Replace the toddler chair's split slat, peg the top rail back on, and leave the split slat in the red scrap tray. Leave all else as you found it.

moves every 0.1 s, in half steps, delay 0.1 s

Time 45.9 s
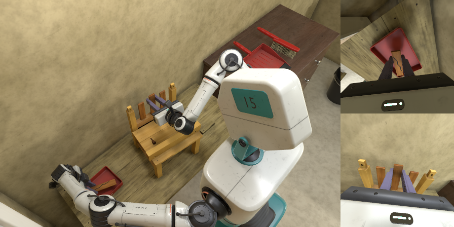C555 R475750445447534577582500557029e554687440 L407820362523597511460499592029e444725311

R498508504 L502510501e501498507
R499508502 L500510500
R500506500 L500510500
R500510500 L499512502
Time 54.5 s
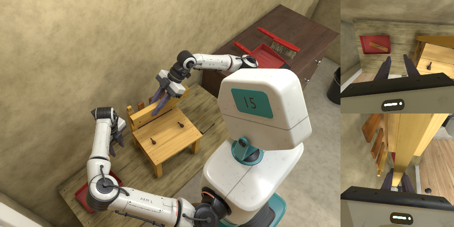C555 R476740421446574461557498418026e580720465 L438772389500600500558500582046e449695317

R463474553 L505500503501502498500
R467492548 L516502508501504498500
R472502540 L534504513500508500500
R480506530 L553504519502514501500
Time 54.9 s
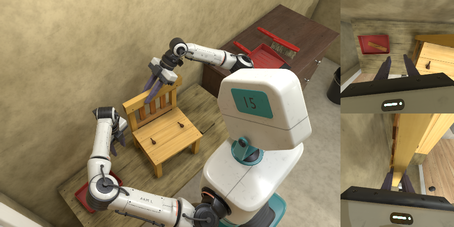C555 R468736432446574460557498418026e574717462 L441773391501600500560499580046e449695317

R486504518 L572504527502518501500e508488523
L585506532500522500500e513486536
R499500502 L590508534500524500500e513492543
L588508535501524498500e514496546
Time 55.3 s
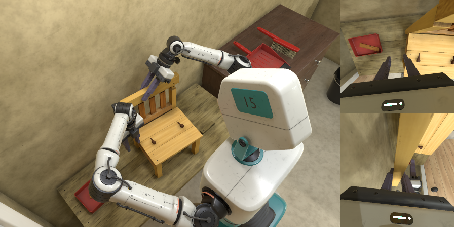C555 R466737435446574461557499418026e571716461 L457774397500600501571499570046e450693322

L580508533501522498500e517496545
L572510531501520498500
R502498501 L558510524501516498500
L537506515501510498500
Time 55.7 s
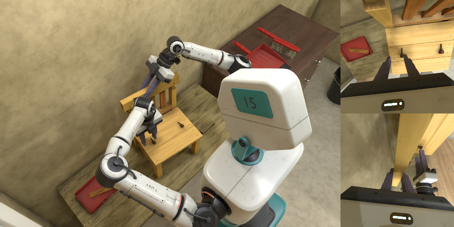C555 R466737435446574461557499418026e571717461 L474776404500600501582499558046e454692332

L519502508
L507500504500502500500
hold
hold
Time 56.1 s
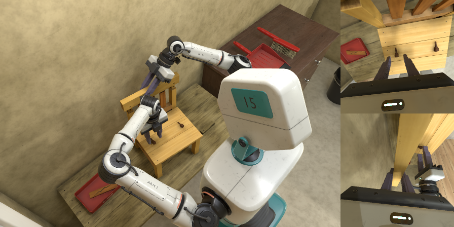C555 R466737435446574461557499418026e572716461 L478776405501600501584499555046e455693336

L498500499
hold
hold
hold
R500500500502500501500 L500504500
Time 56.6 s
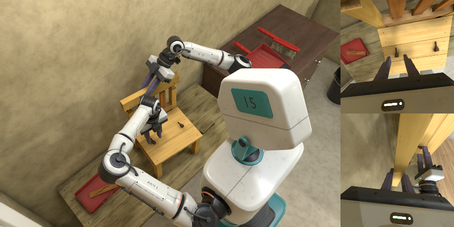C555 R466737435446574461557499418026e572716461 L478776405501600501584499555046e455693336

R499502502 L499508497
R500506504 L499510497500502500500
R500508504 L499510497500504500500
R498510504 L499510497
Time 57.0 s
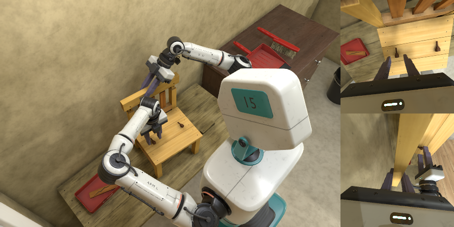C555 R466738436445574462557500418026e572717461 L477778405501600501584499554046e455693336

R499510502 L500512496500502500500
R499510502 L502512496
R499512502 L501512498500502500500
R499510502501500503500 L500512500
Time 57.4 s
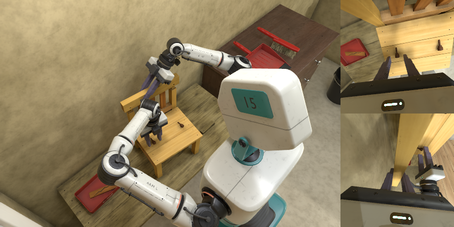C555 R466740436446575462557499418026e572718461 L478781404501600501585499553046e455695335

R499510502 L500512500500502500500
R499512502 L500512500
R499512502 L499510502
R499512502 L499510502
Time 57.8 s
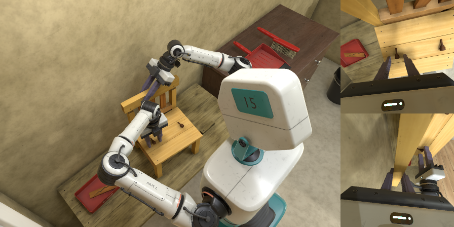C555 R466742436445574462557500418026e573719462 L478783404501600501585499552046e454696336

R499510502 L500510500
R499508502 L500510500
R501508503 L498510499
R499506502 L498508499
